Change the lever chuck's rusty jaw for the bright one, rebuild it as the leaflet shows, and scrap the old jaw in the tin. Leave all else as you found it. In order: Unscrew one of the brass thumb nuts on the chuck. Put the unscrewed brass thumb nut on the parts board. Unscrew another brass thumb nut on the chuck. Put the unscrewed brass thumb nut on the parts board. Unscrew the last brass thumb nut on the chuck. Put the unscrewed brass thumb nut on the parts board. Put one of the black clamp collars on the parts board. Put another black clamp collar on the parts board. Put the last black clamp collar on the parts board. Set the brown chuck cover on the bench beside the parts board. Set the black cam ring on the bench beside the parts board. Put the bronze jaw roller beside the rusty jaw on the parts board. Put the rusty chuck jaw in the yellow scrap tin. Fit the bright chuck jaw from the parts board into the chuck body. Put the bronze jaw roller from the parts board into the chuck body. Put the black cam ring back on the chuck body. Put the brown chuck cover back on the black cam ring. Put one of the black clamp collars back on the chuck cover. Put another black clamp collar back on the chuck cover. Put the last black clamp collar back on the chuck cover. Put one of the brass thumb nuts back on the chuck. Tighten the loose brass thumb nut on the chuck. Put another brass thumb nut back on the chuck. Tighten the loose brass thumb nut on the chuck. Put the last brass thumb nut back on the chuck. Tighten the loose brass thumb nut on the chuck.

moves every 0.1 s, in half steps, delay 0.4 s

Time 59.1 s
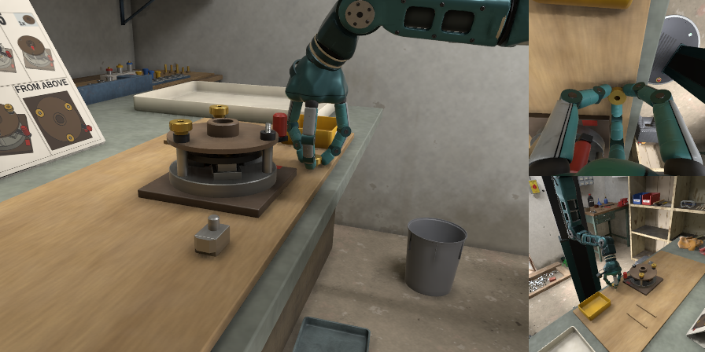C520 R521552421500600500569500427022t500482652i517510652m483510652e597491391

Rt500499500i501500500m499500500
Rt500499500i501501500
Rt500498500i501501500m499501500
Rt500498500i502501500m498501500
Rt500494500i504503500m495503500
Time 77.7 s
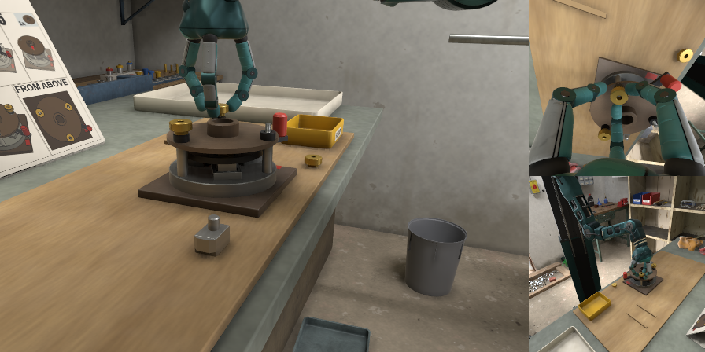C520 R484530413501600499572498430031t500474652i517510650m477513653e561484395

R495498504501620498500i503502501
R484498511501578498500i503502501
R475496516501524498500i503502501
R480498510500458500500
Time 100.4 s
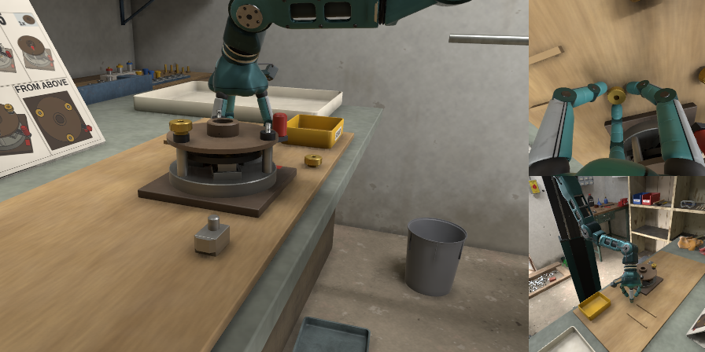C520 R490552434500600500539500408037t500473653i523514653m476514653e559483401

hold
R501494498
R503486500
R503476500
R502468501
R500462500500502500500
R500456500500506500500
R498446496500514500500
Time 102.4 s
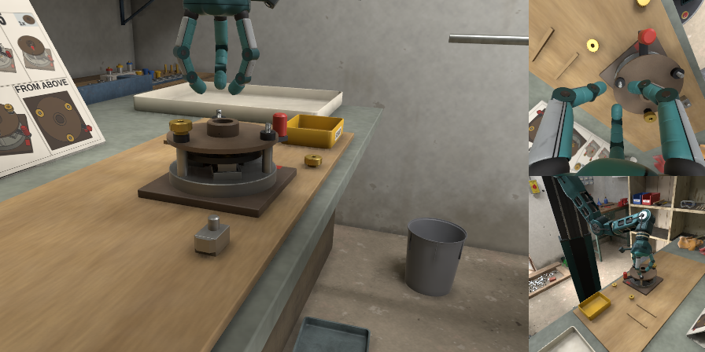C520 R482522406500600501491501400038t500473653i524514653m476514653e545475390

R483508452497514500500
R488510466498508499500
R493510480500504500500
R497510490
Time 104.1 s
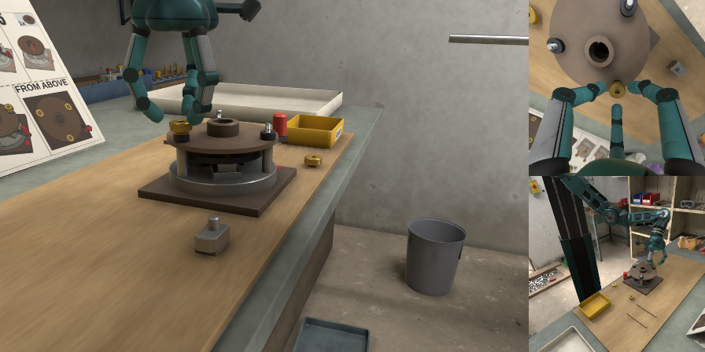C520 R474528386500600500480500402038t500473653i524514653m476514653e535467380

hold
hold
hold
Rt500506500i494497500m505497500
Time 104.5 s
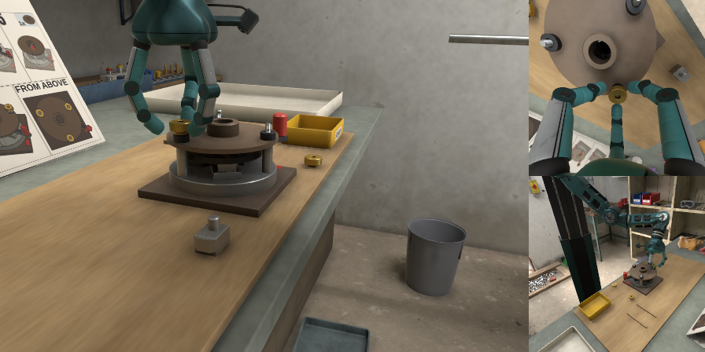C520 R474531386500600500483500402038t500473653i524514653m476514653e535467380

hold
Rt500506499i494497499m506497499
Rt500506499i494497499m506497499
Rt500505500i498499499m505497500
Rt500499500m504497500
Rt500504498i492496496m506497497
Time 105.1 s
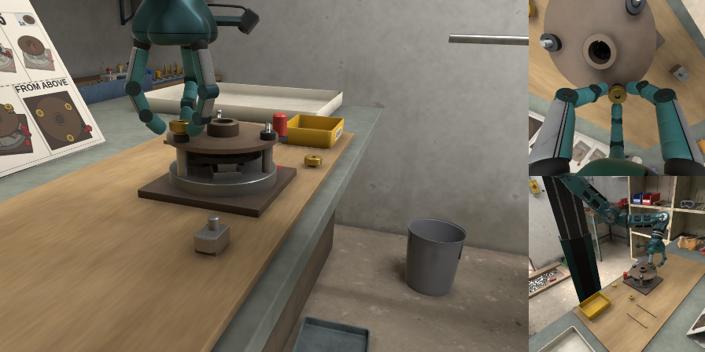C520 R474531386500600500483500402028t500478653i520511653m480512653e536467380

Rt500508496i487492494m510494494
Rt500510495i486492493m511494493
Rt500509496m510494494
hold
Ri487492494
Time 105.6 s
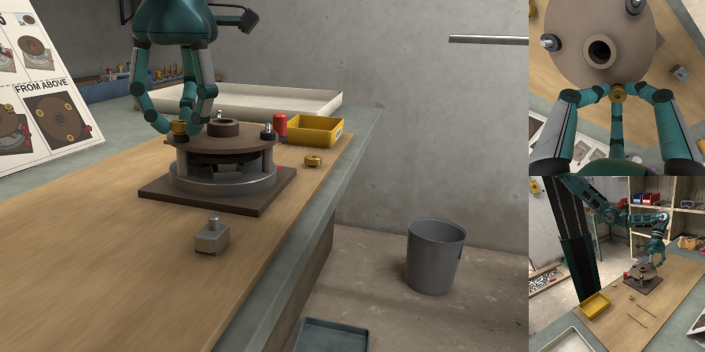C520 R474531386500600500483500402022t500481652i518510653m484509652e536467380

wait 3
R500496500500472500500
R500498500500442500500
R500498500499418502500
R502498501499408502500
R502498501499402502500t500509496i486491493m511494494
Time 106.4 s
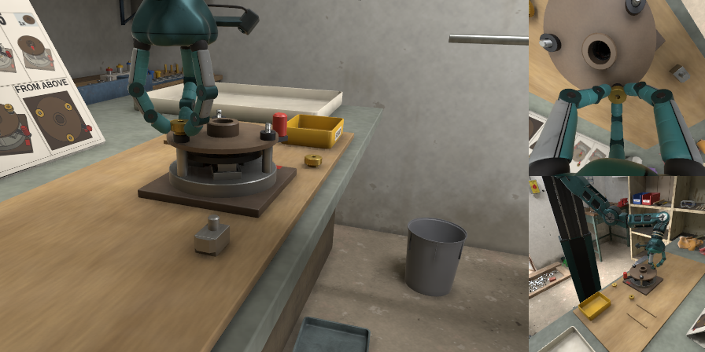C520 R474531386501600500495500400022t500481652i518510653m484509652e537468380

R500498500500402500500t500510495i485490492m513493493
R500498500500402500500t500512495i483490491m514492492
R502498501499400502500i483489491m515492492
R502496501499400502500i483489491
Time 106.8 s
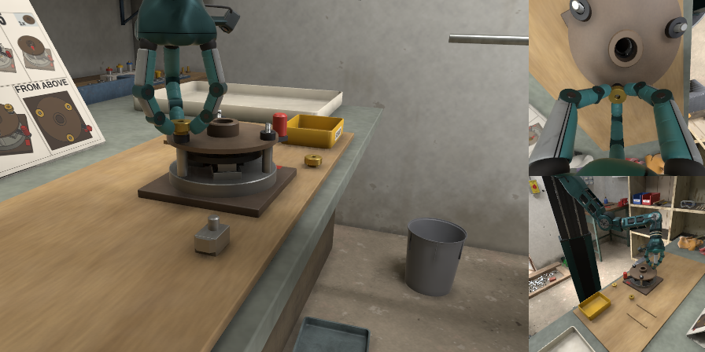C520 R474531385501600500556499417022t500481652i518510653m484509652e547476383

R502496501500408503500i483489491
R499496502500440503500
R499496502499476502500
hold
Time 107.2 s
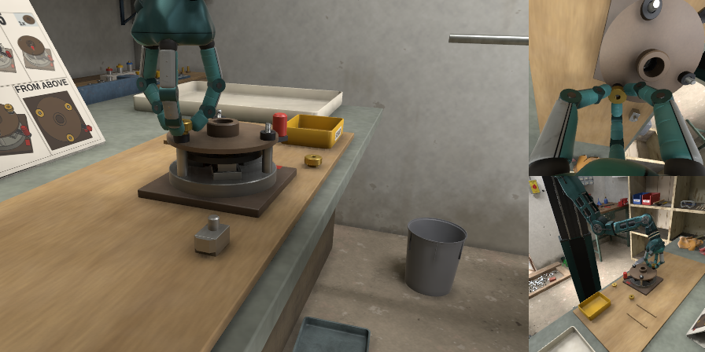C520 R474531385501600500594499465022t500481652i518510653m484509652e555481387

hold
R500500500500500500500
hold
hold
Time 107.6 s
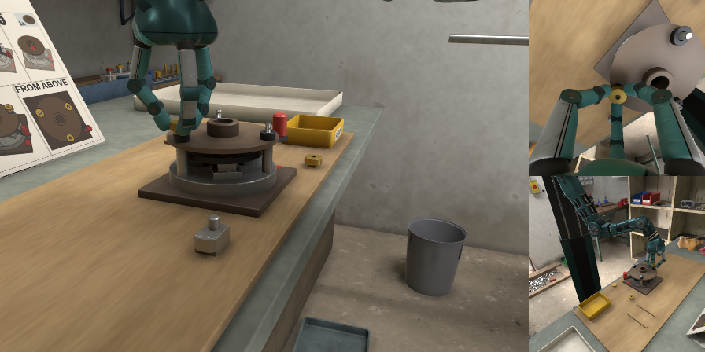C520 R474531385500600500600500491022t500482652i518510653m484509652e557482389

hold
R499498502500504500500t500510495i485490492m514493493
R499496502500510500500t500504498i494496497m506497497
R500496503498532499500t500499500i501500500m499500500
R500496503498556499500t500499500
R500498503501578498500t500499500i501501500m499501500
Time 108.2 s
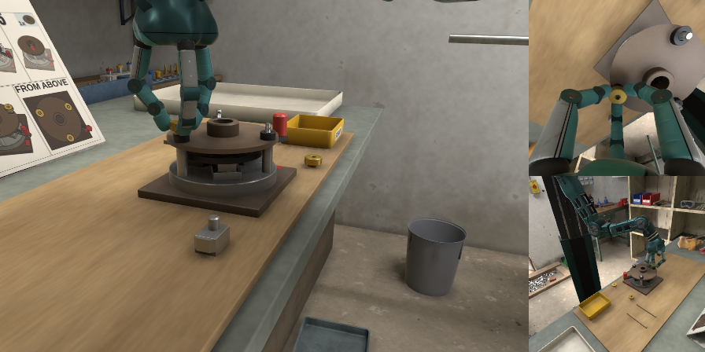C520 R474531385500600500600500490022t500482652i518510653m484509652e557482389

R500500500501592498500t500498500i502501500m499501500
R500500500501596498500t500496500i504502500m497502500
R498500499500598500500t500495500m496502499
R498500499502598501500t500496500m497502500
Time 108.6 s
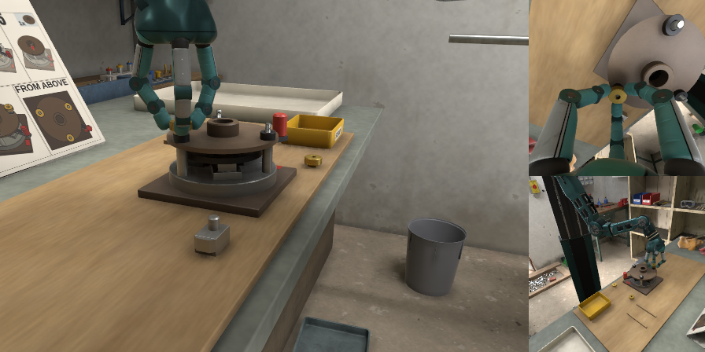C520 R474530386500600499593500464026t500480652i519511653m481511653e555481387

R500500500501598498500
R500498500501596498500
R497498500501590498500
R482500507500560500500
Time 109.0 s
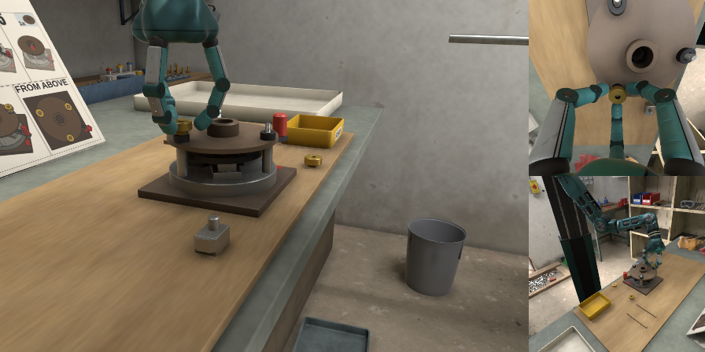C520 R474530386500600499549499413034t500475652i522513653m478513652e546476382

R470500510500518500500
R475500503500458500500
R488498493499410502500i496497498
R499500492499386502500i492495497
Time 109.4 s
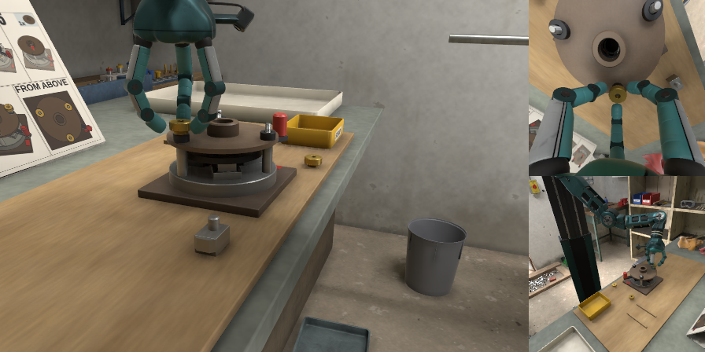C520 R474530386500600500487500401036t500474652i523513653m477513653e535466381

R502500497502380501500i491495497
R500500500500378503500i491495497
R496498502500380503500i490494497
R492498497499380504500i489494496
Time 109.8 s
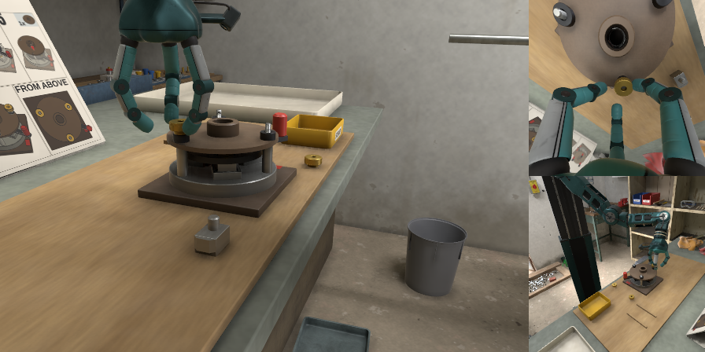C520 R470530385501600499521499402040t500474652i529517654m477513653e540471381

R492498494499394504500i488493496
R508498503499460504500i488493496
R522498514499538504500i487493496
R520500510500592503500i489494496
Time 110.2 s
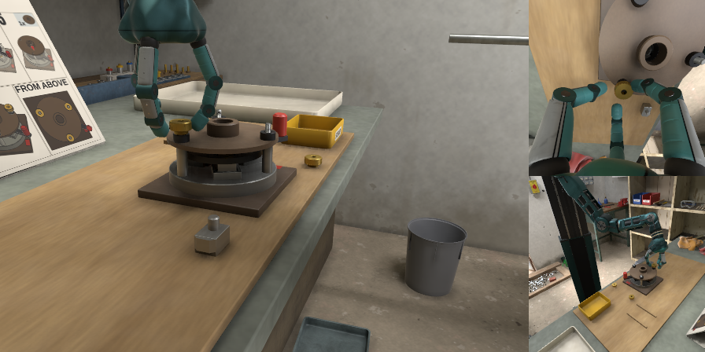C520 R471530384502600500586498449039t500474652i528516654m477513653e551479386

R507498500502616501500
R498496496502626501500i498499499
R495498496502626501500i499500500
R494498498503626500500i501500500
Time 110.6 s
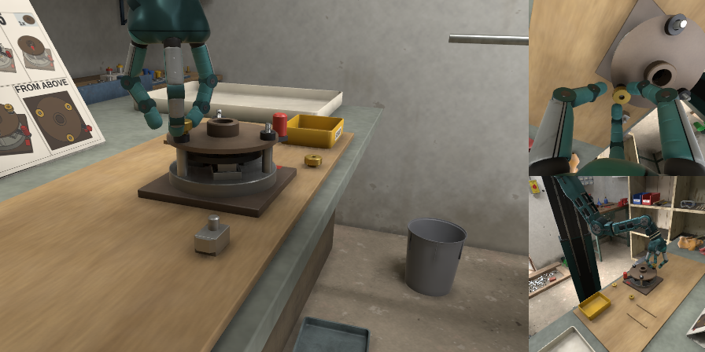C520 R474530386501600499591499459032t500474652i518510651m477513653e554481386

R493498502501618498500i502501501
R480496507501576498500i502501501
R469498511500524500500i501501501
R475498503500460500500
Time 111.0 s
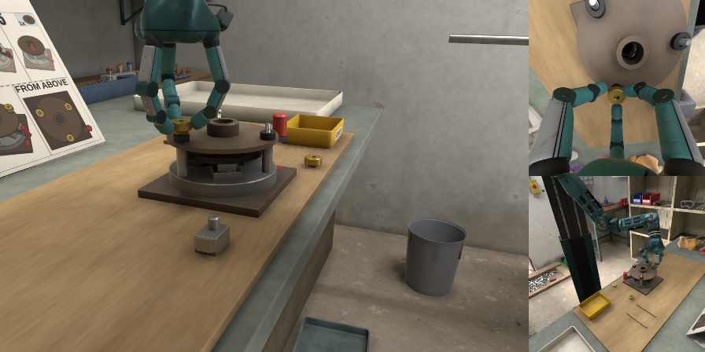C520 R475530386500600499527499404031t500474652i517510650m477513653e542472381

R488500496499412502500
R498502493500386503500i491495497
R501502498500380503500i490494497
R498500499500380503500i489494496
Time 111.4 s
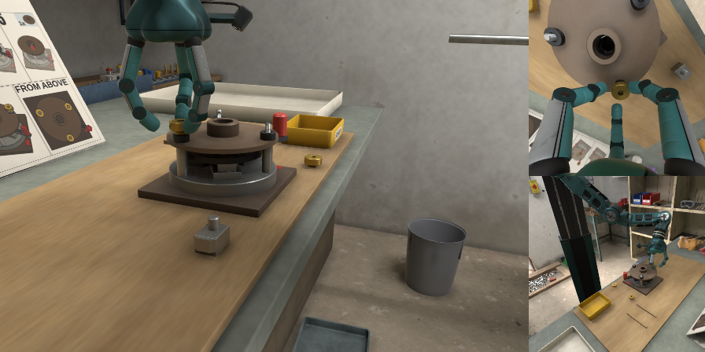C520 R471530386501600499493499400040t500474652i528516654m477513653e533465381

R496500499500380503500i489494496
R491500496499378504500i488493496
R492500494498392506500i488493496
R505498504498462506500i488493496
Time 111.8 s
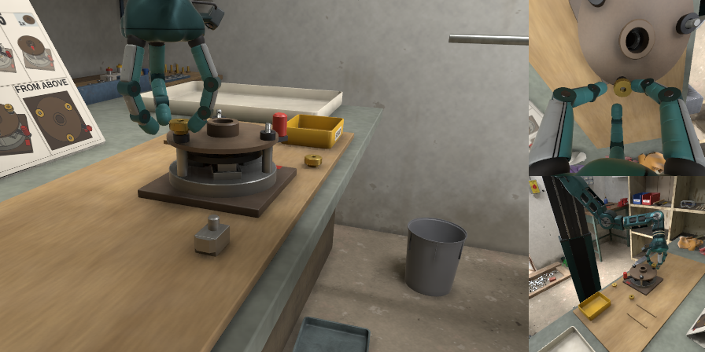C520 R471530384502600499559498419039t500474652i528516654m477513653e546476383

R520500513499538504500i488493496
R520500507502592501500i490494496
R508498496502616501500
R499496494502626501500i498499499
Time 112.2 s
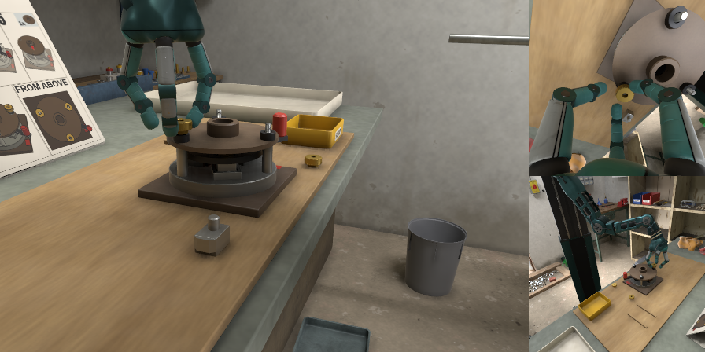C520 R471530384502600500598498481038t500474652i525515653m477513653e553480387

R495498496502626501500i499500500
R494498498503626500500i500500501
R492498501503618500500i501501501
R482498507503578500500i502501501
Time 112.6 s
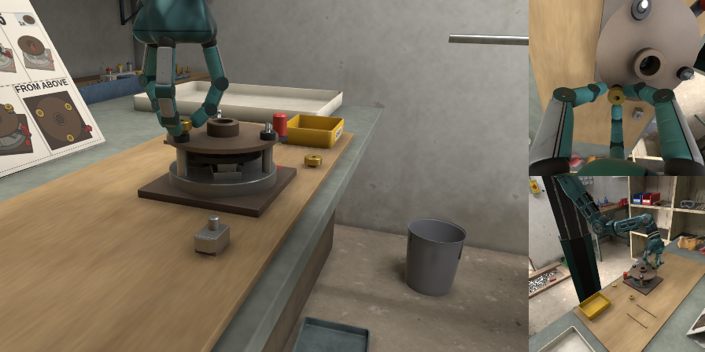C520 R475530386501600499566499425031t500474652i517510650m477513653e549478383

R472498511500524500500
R476498505500460500500i499500500
R488500496499412502500
R498500493499386502500i492496497
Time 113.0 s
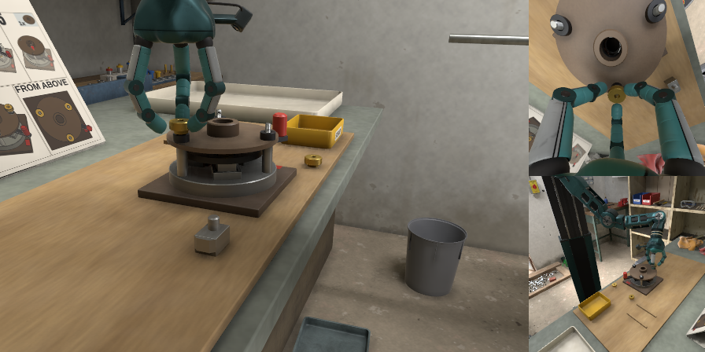C520 R474530385500600500488500401033t500474652i520511652m477513653e535466380

R500500497500380503500i491495497
R497500500500378503500i491495497
R494500501500378503500i490494496
R491500496499380504500i489494496
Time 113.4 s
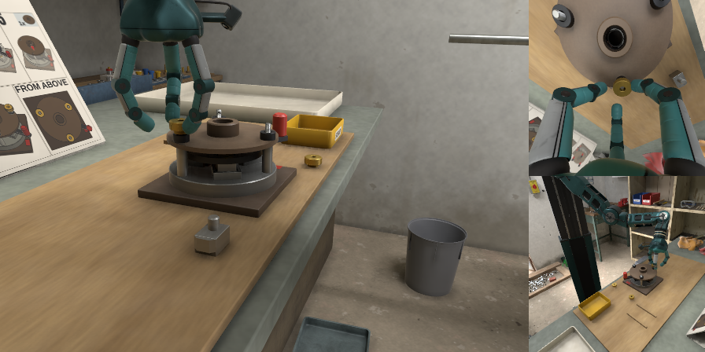C520 R471530385501600499521499402039t500474652i528516654m477513653e540471381

R492500494499394504500i488493496
R506498502499470504500i488493496
R520498513499550504500i488493496
R520500507500598503500i490494496
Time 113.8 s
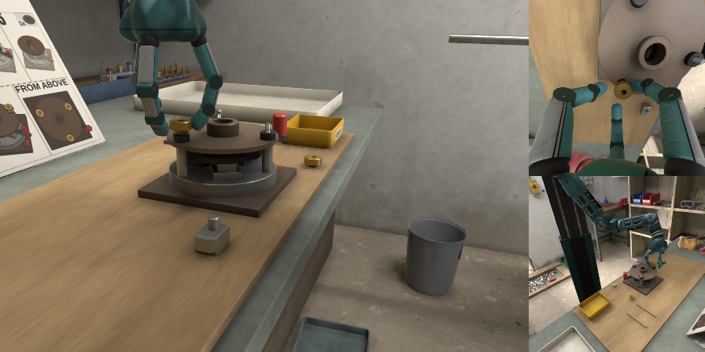C520 R472530384502600500587498450039t500474652i527516653m477513653e551479386

R507498498502610501500
R498496496502612501500i497499499
R497496498502610501500i499499500
R496498499502610501500i501500500
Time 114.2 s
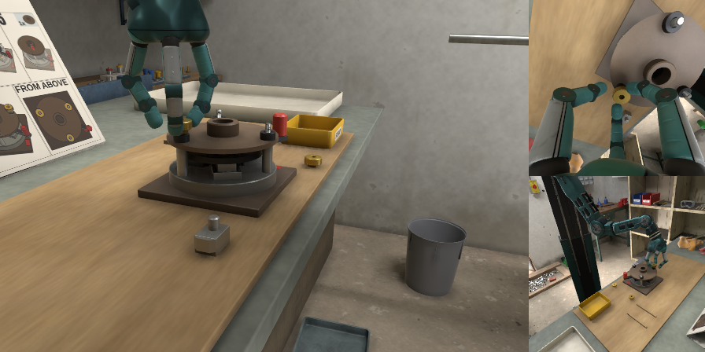C520 R474530386501600499589499455032t500474652i518511651m477513653e554480386

R496498499503604500500
R497498500501578498500i502501500
R500498500501546498500i502501501
R502500501500520500500
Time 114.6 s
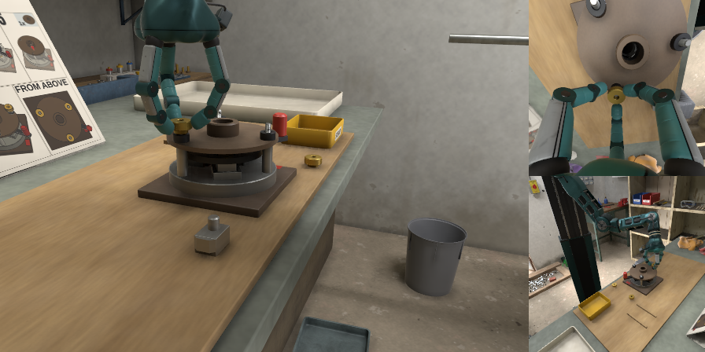C520 R474530385500600499522499402032t500474652i518510651m477513653e543473381

Ri502501501
Ri502501501
Ri502501501
hold
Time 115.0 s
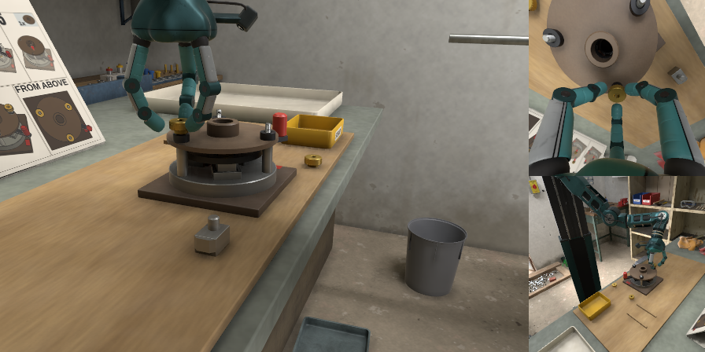C520 R474530385500600500484500401034t500474652i520512651m477513653e536467380

hold
hold
R501502498
hold
hold
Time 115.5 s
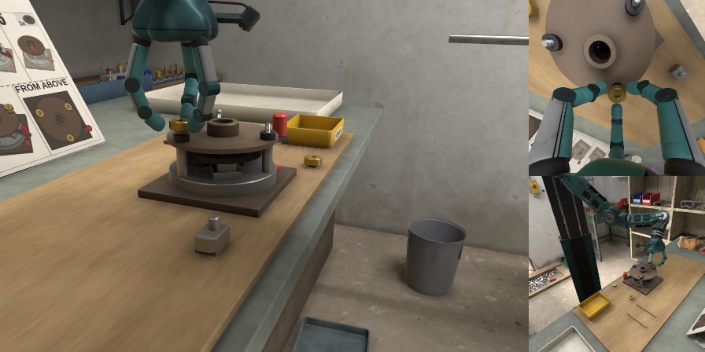C520 R474530386500600500483500401035t500474652i522513653m477513653e536467380

hold
R482500507
R469500511500494500500
R474498505500456500500
R489498494500412500500
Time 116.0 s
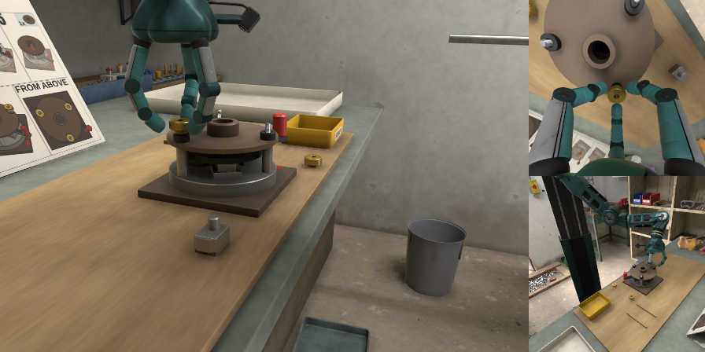C520 R474530385500600500483500401035t500474652i522513653m477513653e536467380

R499500492499388502500i493496498
R502500497500382503500i492495497
R500500500500382503500i491495497
R496498499500380503500i490494496
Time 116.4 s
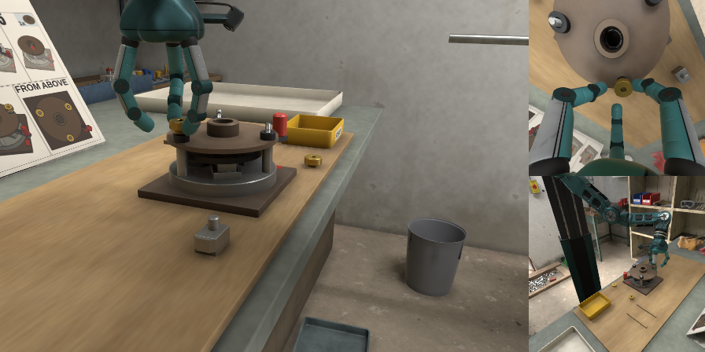C520 R470530385501600499512499401040t500474652i529517654m477513653e537468381

R494498495499380504500i489494496
R493498492499394504500i489493496
R506498502499462504500i488493496
R520496513499540502500i488493496
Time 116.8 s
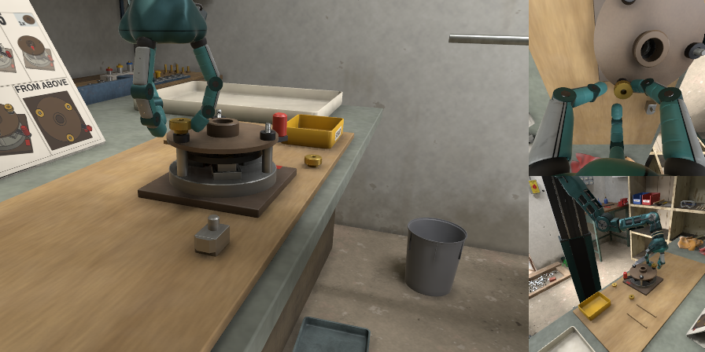C520 R471530384502600500581498441040t500474652i528516654m477513653e549478384

R520498507499594502500i489494496
R508498499500618500500
R501498496500626500500i497498499
R497498498502628501500i499499500
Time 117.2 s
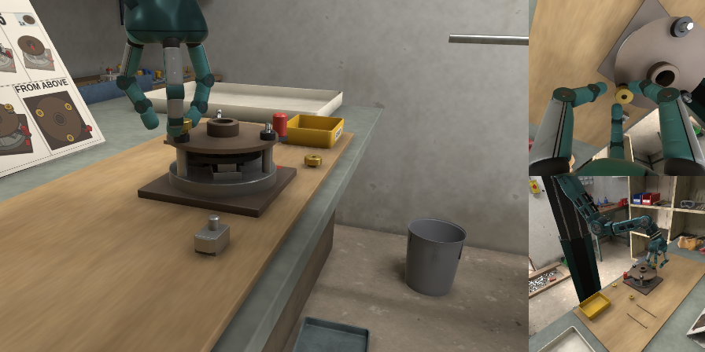C520 R473530386501600500594499467034t500474652i521512652m477513653e554481387

R496500499503628500500i500500501
R494498501501620498500i501501501
R481496506501578498500i501501500
R472496511501524498500i502501500
